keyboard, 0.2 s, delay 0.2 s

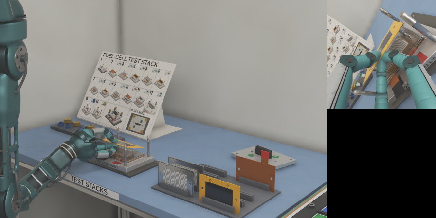R -160 574 1599, 71 21 67, -14 98 -16, 0, tips 0 -10 152, 6 3 152, -6 3 152. Base. Camera 641, 0 27 96, 100 0 0

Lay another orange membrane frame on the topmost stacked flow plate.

> f8 k1 e1
